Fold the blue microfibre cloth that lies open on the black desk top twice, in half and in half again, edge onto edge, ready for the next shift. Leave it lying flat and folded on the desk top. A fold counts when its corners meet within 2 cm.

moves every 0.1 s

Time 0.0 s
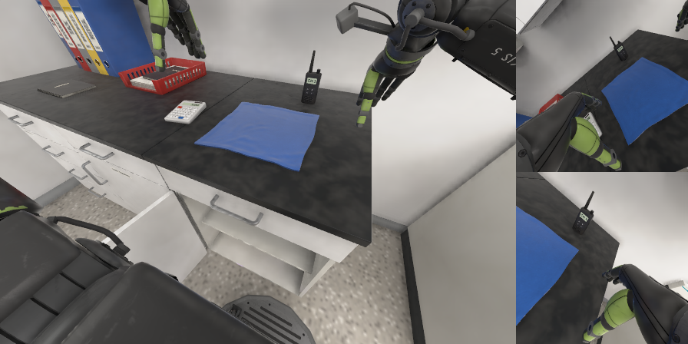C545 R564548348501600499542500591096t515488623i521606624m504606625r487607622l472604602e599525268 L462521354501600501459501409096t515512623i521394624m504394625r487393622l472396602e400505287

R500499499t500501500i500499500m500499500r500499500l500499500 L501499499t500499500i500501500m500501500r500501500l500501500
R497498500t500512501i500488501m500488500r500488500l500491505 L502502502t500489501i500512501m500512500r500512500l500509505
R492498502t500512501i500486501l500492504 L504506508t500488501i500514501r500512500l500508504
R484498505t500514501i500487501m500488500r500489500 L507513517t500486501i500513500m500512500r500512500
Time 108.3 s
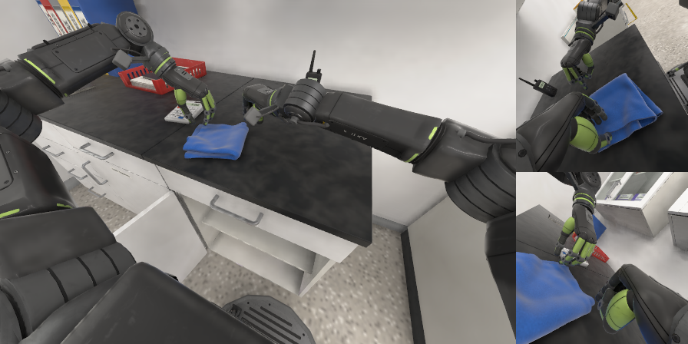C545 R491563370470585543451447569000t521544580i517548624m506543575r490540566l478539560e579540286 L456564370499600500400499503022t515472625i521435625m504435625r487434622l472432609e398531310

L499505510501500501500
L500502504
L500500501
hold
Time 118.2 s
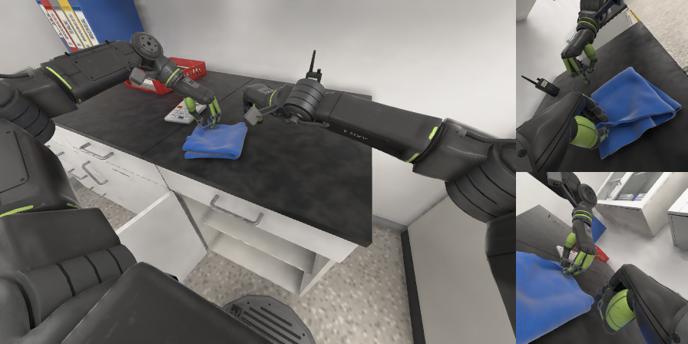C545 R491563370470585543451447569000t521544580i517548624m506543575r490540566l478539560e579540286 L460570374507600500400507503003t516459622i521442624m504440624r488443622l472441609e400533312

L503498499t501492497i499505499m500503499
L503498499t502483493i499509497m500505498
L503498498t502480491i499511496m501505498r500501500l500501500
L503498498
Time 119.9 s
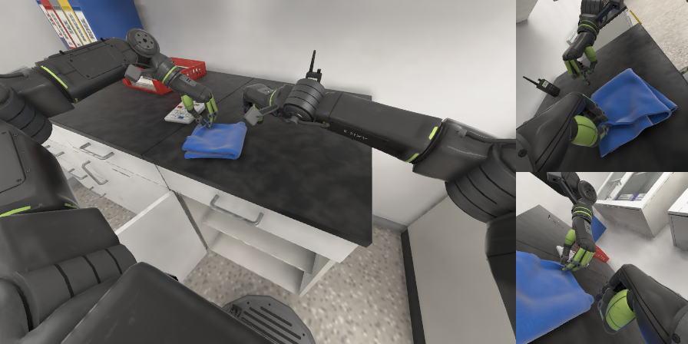C545 R491563370470585543451447569000t521544580i517548624m506543575r490540566l478539560e579540286 L458569373507600500400507503000t516456622i521442625m504445624r488447622l472446609e399533311

L498499498
L497499498
L496498498
L497498498
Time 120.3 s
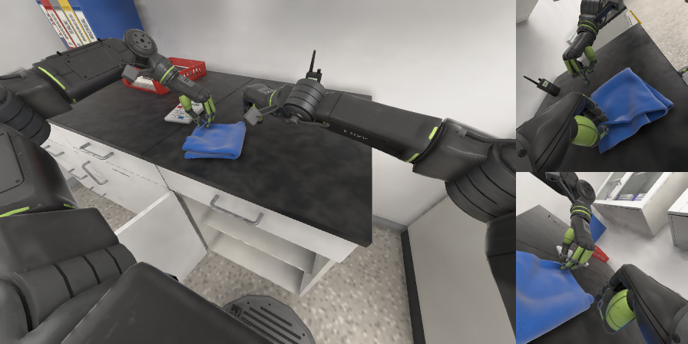C545 R491563370470585543451447569000t521544580i517548624m506543575r490540566l478539560e579540286 L457569373507600500400507503000t516456622i521442625m504445624r488447622l472446609e398533311

L498499498
hold
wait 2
L500500499
L500501499
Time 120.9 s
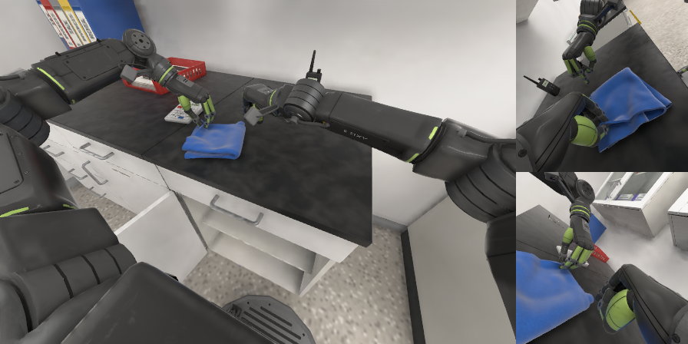C545 R491563370470585543451447569000t521544580i517548624m506543575r490540566l478539560e579540286 L456569373507600500400507503000t516456622i521442625m504445624r488447622l472446609e398534311

L501501499t502486494i500511496m500502499r500498500l500498500
L501501499t500502500i500502499m500496501r500493500l500493500
L499500498500500501500t499512502i500496500m500493501r500492499l499491500
L498499498500500502500t499514502i500495500m500492501r500492500l501493500
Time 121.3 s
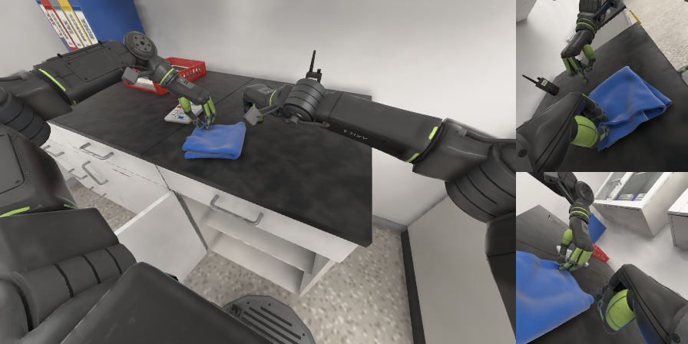C545 R491563370470585543451447569000t521544580i517548624m506543575r490540566l478539560e579540286 L456570373507600500400507503000t516458622i521442625m504443624r488443622l472441609e398534311

L498498499500500502500t499516502i500491501m500491501r500492500l500492500
L498498499500500502500t500508501i500494501m500494501l501494500
L498498499500500503500t500506500i500495500m500495500r500494500l500493500
L498498499t500504500i500496500m500496500r500495500l500494500
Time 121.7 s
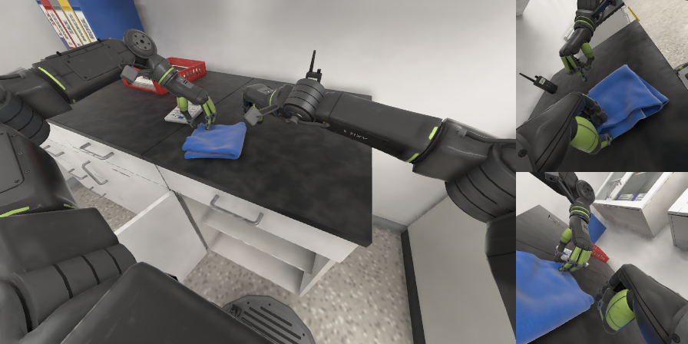C545 R491563370470585543451447569000t521544580i517548624m506543575r490540566l478539560e579540286 L455570373503600500400503503025t515474625i521433626m504433625r488433621l473431609e398533311

L497498499501500502500t500504500i500495500m500496500r500495500l500495500
L497498499501500503500t500504500i500495500m500496500r500495500l500496500
L498498498500500503500t500504500i500496500m500496500r500495500l500496500
L498498498r500497500
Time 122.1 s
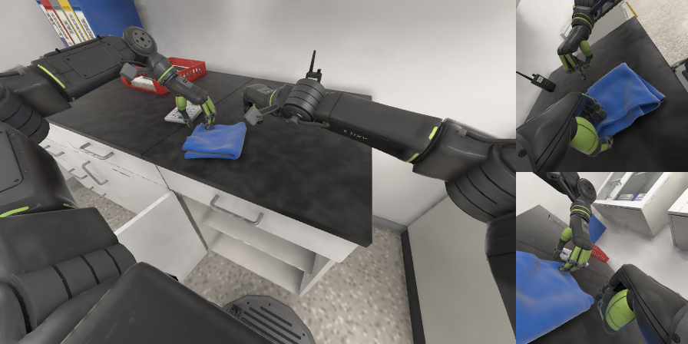C545 R491563370470585543451447569000t521544580i517548624m506543575r490540566l478539560e579540286 L453570373499600500400499503036t515478624i521427625m504428625r488427622l472425609e399532311

L499495498500500500500
L500490498500500498500
L501485494500501495500
L503482490500501493500t501496500i500504500m500504500r500504500l500504500
